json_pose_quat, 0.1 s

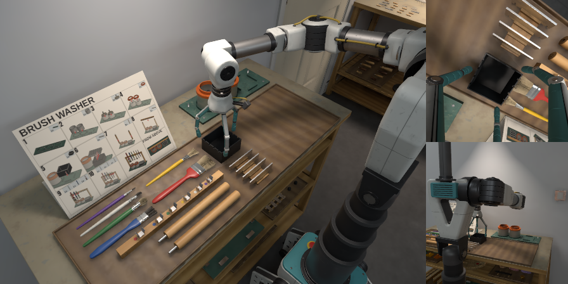R 497 125 64, 0 0 -100, 0 100 0, 133, tips 0 -73 200, 63 36 200, -63 36 200. Base. Camera -28 704 851, 48 -50 -72, -71 -71 2
{"arm": {"position": [0.497, 0.125, 0.064], "rotation": [0.002, -0.001, -1.000, -0.001], "gripper": 0.133, "thumb": [0.000, -0.073, 0.200], "index": [0.063, 0.036, 0.200], "middle": [-0.063, 0.036, 0.200]}, "base": [0.000, 0.000, 0.000]}

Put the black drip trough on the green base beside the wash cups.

{"arm": {"position": [0.497, 0.126, 0.048], "middle": [-0.063, 0.037, 0.200]}}
